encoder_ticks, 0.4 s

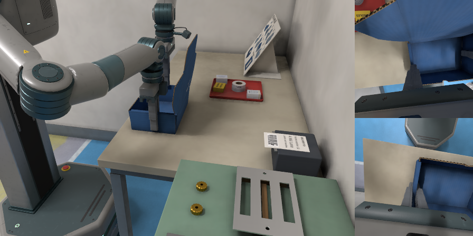R joints 62 29 -79 104 -115 92 -108, 553 -109 806, 0 0 -100, 0 100 0, 9. L joints 86 31 -103 111 -99 77 -99, 538 116 868, 0 0 -100, 1 -100 0, 0. Torso joints 726. Base. Camera 806 -909 1313, -19 85 -50, 98 21 -1
2751,2381,1153,3231,745,3100,815,9,3029,2401,873,3307,923,2924,927,0,726,0,0,2048

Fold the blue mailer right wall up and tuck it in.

2748,2383,1151,3231,742,3097,814,4,3040,2407,881,3323,933,2930,934,0,726,0,0,2048
